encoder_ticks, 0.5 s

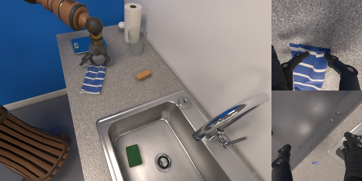R joints 54 0 62 0 -115 -90, 700 -237 1136, 0 0 -100, 0 100 0, 126, tips 0 -75 145, 23 74 147, 0 74 147, -23 74 147. L joints -14 57 97 -122 82 29, 379 524 934, -4 -2 -100, 92 39 -4, 35, tips 0 27 145, 23 -101 131, 0 -26 146, -23 -102 129. Torso joints 928. Camera 766 8 1507, -16 58 -80, 93 35 6
2657,2048,2749,2048,738,1023,126,0,-75,145,23,74,147,0,74,147,-23,74,147,1887,2702,3153,657,2976,2373,35,0,27,145,23,-101,131,0,-26,146,-23,-102,129,928

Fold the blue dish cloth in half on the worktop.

2658,2048,2749,2047,738,1023,126,0,-75,145,23,74,147,0,74,147,-23,74,147,1888,2694,3149,648,2975,2366,35,0,27,145,23,-103,128,0,-26,147,-23,-103,128,928
